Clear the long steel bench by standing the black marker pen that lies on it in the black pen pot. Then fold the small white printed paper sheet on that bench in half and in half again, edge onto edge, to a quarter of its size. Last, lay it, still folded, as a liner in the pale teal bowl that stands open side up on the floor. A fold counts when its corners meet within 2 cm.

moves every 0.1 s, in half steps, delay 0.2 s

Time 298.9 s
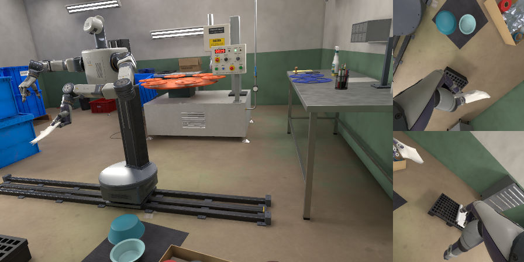C518 R229561656500600500470500405071t515488623i515604624m506544574r490540567l479539560e212516759 L305587572453530417485405474000t516464625i519451625m506455563r490457556l478458551e399549590

R500546500e500546500 L500546500e500546500
R500544500e500546500 L500544500e500546500
R500546500e500544500 L500544500e500544500
R500542500e500544500 L500542500e500544500
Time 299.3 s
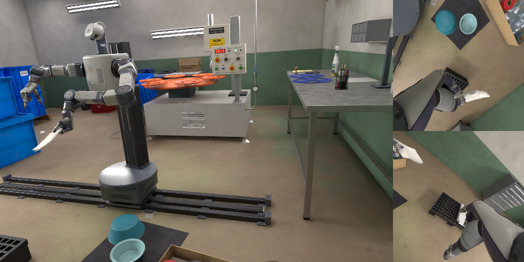C518 R229570656500600500470500405071t515488623i515604624m506544574r490540567l479539560e212525759 L305596572453530417485405474000t516464625i519451625m506455563r490457556l478458551e399558590

R500544500e500544500 L500544500e500544500
R500542500e500544500 L500544500e500544500
R500546500e500544500 L500546500e500544500
R500544500e500544500 L500544500e500544500
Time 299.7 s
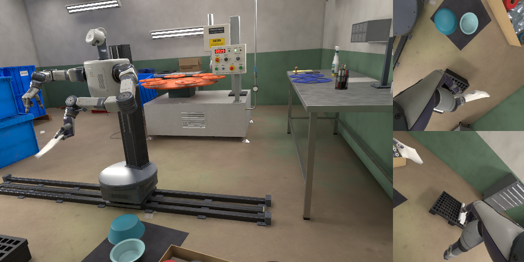C518 R229579656500600500470500405071t515488623i515604624m506544574r490540567l479539560e212533759 L305604572453530417485405474000t516464625i519451625m506455563r490457556l478458551e399566590

R500544500e500544500 L500544500e500544500
R500542500e500544500 L500542500e500544500
R500544500e500544500 L500544500e500544500
R500538500e500544500 L500538500e500542498
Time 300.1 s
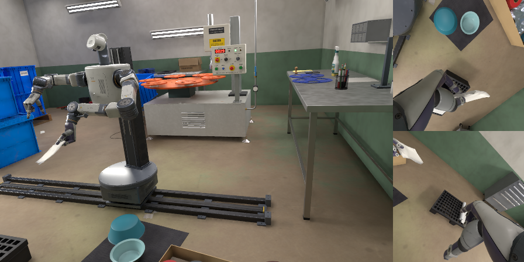C518 R229587656500600500470500405071t515488623i515604624m506544574r490540567l479539560e212542759 L305613572453530417485405474000t516464625i519451625m506455563r490457556l478458551e399575590

R500532500e500544500 L500532500e498538498
R500520500e500530500 L500520500e500526498
hold
hold
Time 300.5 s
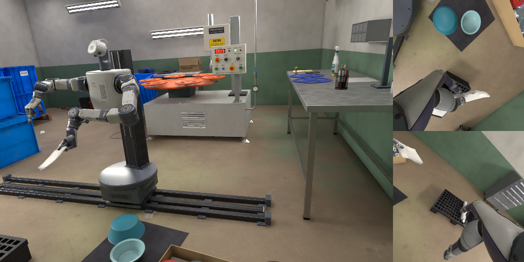C518 R229595656500600500470500405071t515488623i515604624m506544574r490540567l479539560e212550759 L305621572453530417485405474000t516464625i519451625m506455563r490457556l478458551e399583590

hold
hold
hold
hold
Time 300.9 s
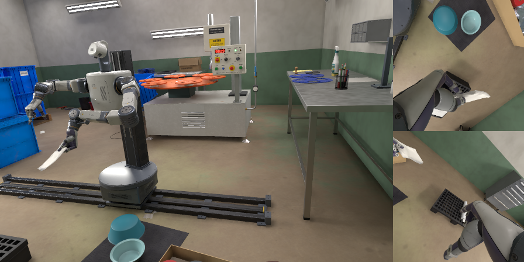C518 R229596656500600500470500405071t515488623i515604624m506544574r490540567l479539560e212552759 L305622572453530417485405474000t516464625i519451625m506455563r490457556l478458551e399584590

hold
R500502500 L500502500
R500506500e500506500 L500506500e500506500
R500514500e500516500 L500514500e500516500
R500526500e500526500 L500526500e500526500
R500534500e500536500 L500536500e500536500
R500544500e500542500 L500544500e500542500
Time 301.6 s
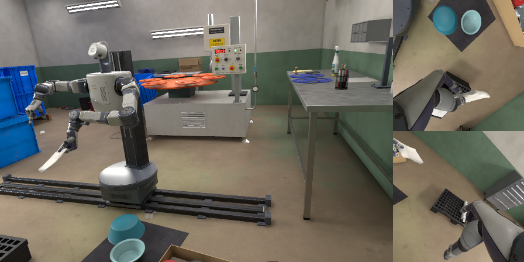C518 R229598656500600500470500405071t515488623i515604624m506544574r490540567l479539560e212553759 L305624572453530417485405474000t516464625i519451625m506455563r490457556l478458551e399586590

R500554500e500546500 L500554500e500548502
R500554500e500544500 L500552500e500548502
R500550500e500544500 L500548500e500546500
R500546500e500544500 L500546500e500544500
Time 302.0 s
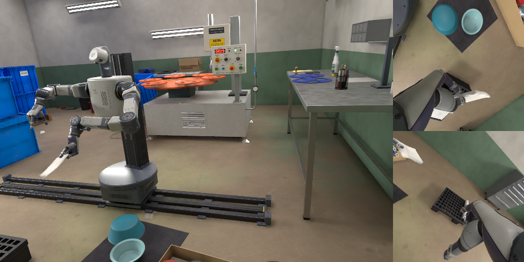C518 R229607656500600500470500405071t515488623i515604624m506544574r490540567l479539560e212561759 L305633572453530417485405474000t516464625i519451625m506455563r490457556l478458551e399594590

R500544500e500544500 L500544500e500544500
R500544500e500544500 L500544500e500544500
R500542500e500544500 L500542500e500544500
R500546500e500546500 L500546500e500546500
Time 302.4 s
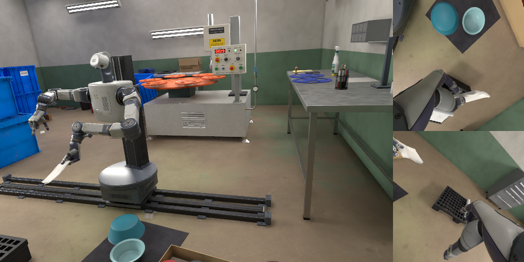C518 R229616656500600500470500405071t515488623i515604624m506544574r490540567l479539560e212569759 L305642572453530417485405474000t516464625i519451625m506455563r490457556l478458551e399603590

R500544500e500546500 L500544500e500546500
R500546500e500546500 L500546500e500546500
R500544500e500546500 L500544500e500544500
R500548500e500546500 L500548500e500546500
